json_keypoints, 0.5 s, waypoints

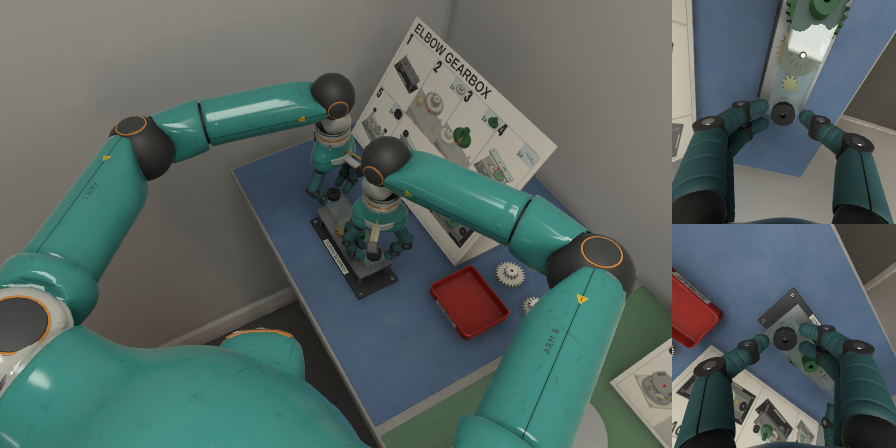R 464 -32 107, 0 1 -100, -21 98 1, 33, tips 0 -25 145, 12 24 146, -12 24 146. L 565 89 107, 0 1 -100, -90 43 0, 33, tips 0 26 145, 12 -25 146, -12 -25 147. Base. Camera -32 -160 895, 54 22 -81, 37 -93 -1
{"right": {"points": [463.7, -33.6, 226.6, 469.0, -57.6, 106.2, 458.1, -6.1, 107.0], "thumb": [0.0, -25.4, 145.2], "index": [11.5, 24.4, 146.5], "middle": [-11.5, 24.3, 146.2]}, "left": {"points": [564.5, 87.8, 227.0, 540.5, 100.1, 107.1, 588.7, 77.4, 107.0], "thumb": [0.0, 25.6, 145.4], "index": [11.5, -24.8, 146.2], "middle": [-11.5, -24.9, 146.5]}, "base": [0.0, 0.0, 0.000]}

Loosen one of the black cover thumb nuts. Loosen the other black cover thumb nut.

{"right": {"points": [463.7, -33.6, 223.3, 467.9, -51.6, 103.0, 459.1, -12.0, 103.6], "thumb": [0.0, -22.9, 145.3], "index": [11.5, 15.6, 147.1], "middle": [-11.5, 17.4, 146.3]}, "left": {"points": [564.5, 87.9, 223.3, 553.4, 93.1, 103.4, 573.7, 83.8, 103.2], "thumb": [0.0, -1.1, 136.3], "index": [11.5, -3.1, 141.1], "middle": [-11.5, -3.1, 140.5]}}
